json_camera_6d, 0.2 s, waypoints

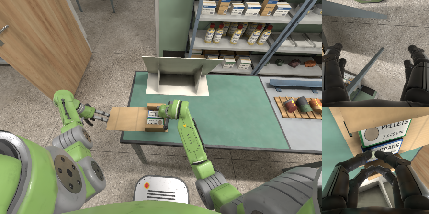R 4 33 796, -29 8 95, -94 -23 -26, 4, tips 18 -14 147, 18 6 147, -18 7 147, -18 -7 147. L -377 88 873, 40 50 77, -91 17 37, 126, tips 18 74 146, 18 -74 147, -18 -74 147, -18 74 147. Base. Head 4 58. Camera 1598, 0 -53 -85
{"right": {"position": [0.004, 0.033, 0.796], "rotation": [-0.198, 0.970, -0.138, -0.937, -0.229, -0.264], "gripper": 0.004, "thumb": [0.018, -0.014, 0.147], "index": [0.018, 0.006, 0.147], "middle": [-0.018, 0.007, 0.147], "ring": [-0.018, -0.007, 0.147]}, "left": {"position": [-0.377, 0.088, 0.873], "rotation": [-0.056, 0.849, -0.526, -0.914, 0.168, 0.369], "gripper": 0.126, "thumb": [0.018, 0.074, 0.146], "index": [0.018, -0.074, 0.147], "middle": [-0.018, -0.074, 0.147], "ring": [-0.018, 0.074, 0.147]}, "base": [0.000, 0.000, 0.000], "head": [0.071, 1.014]}

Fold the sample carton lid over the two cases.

{"right": {"position": [0.004, 0.033, 0.798], "rotation": [-0.198, 0.970, -0.139, -0.936, -0.229, -0.267], "gripper": 0.000, "thumb": [0.018, -0.008, 0.147], "index": [0.018, 0.004, 0.147], "middle": [-0.018, 0.005, 0.147], "ring": [-0.018, -0.004, 0.147]}, "left": {"position": [-0.377, 0.088, 0.873], "rotation": [-0.056, 0.849, -0.526, -0.914, 0.169, 0.370], "gripper": 0.126, "thumb": [0.018, 0.074, 0.146], "index": [0.018, -0.074, 0.147], "middle": [-0.018, -0.074, 0.147], "ring": [-0.018, 0.074, 0.147]}, "base": [0.000, 0.000, 0.000], "head": [0.071, 1.013]}
